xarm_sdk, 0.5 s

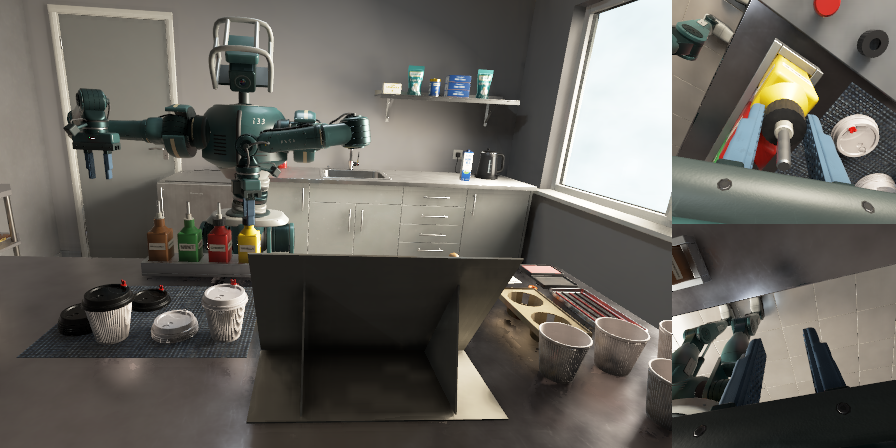R 278 -379 262, 0 0 -100, 1 -100 0, 36. L 367 63 165, 0 0 -100, 94 35 0, 36. Base. Camera 1460 233 467, -96 7 -27, 6 100 5
right.set_servo_cartesian([278.3, -379.2, 262.3, 180.0, 0.2, 0.5])
right.set_gripper_position(276)
left.set_servo_cartesian([367.0, 63.1, 164.9, -180.0, -0.2, 110.4])
left.set_gripper_position(279)
base.move(0.0, 0.0, 0.0)

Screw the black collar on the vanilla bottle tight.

right.set_servo_cartesian([278.4, -379.2, 262.3, 180.0, 0.2, 0.5])
left.set_servo_cartesian([367.0, 63.1, 164.8, -180.0, -0.2, 110.4])
left.set_gripper_position(364)
base.move(0.0, -0.2, 0.0)
